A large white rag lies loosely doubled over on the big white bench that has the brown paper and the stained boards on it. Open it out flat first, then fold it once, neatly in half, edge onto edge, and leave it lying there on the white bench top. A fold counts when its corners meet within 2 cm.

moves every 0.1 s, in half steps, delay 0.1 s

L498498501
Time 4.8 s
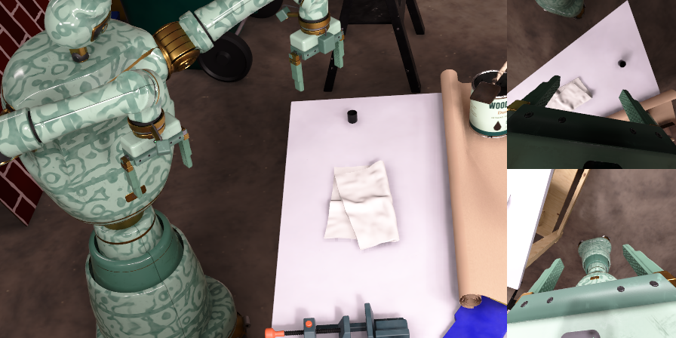C541 R424753534501600500424500435110e354710521 L505758616499600501576500565110e486726681

R500504500 L500504500
R500516500e501514497 L500516500e502512499
R499530498e502528493 L502532499e502526499
R501544497e504540488 L501544497e502536499
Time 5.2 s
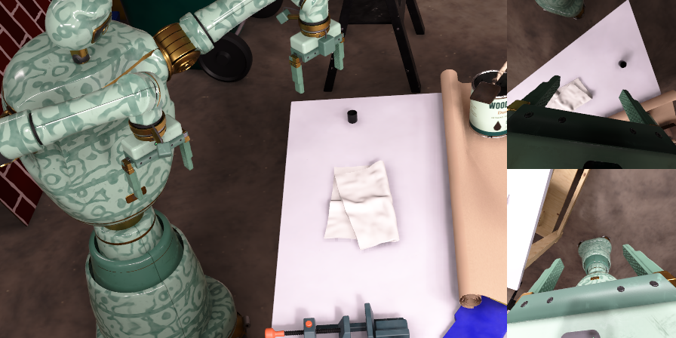C541 R424757534500600500424500435110e354713521 L505762616499600501576500565110e486729681

R501552497e505546484 L501552497e503536501
R500554500503500501500e504546482 L500554500503500501500e501534502
R498544501e504540486 L498544501e500530500
R500540500500500500500e504540486 L500540500500500500500e501532502
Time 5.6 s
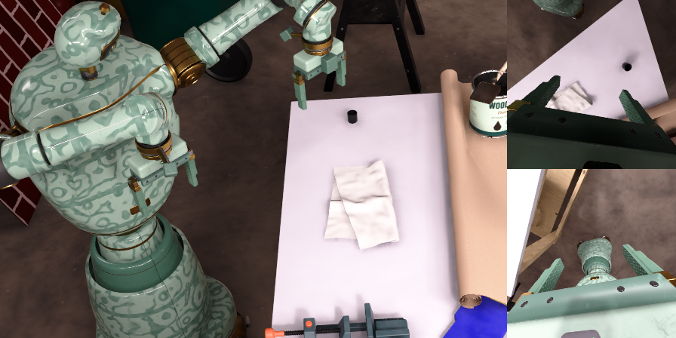C541 R425767534500600501424500435110e355721518 L505772615499600502576500565110e486735682

R500538500e504540486 L501540497500500500500e502534499
R499540503e504542486 L506550494503500501500e509540490
R499538503e504540486 L507554491503500503500e514544485
R500536500e504538486 L509554489504500505500e514544485
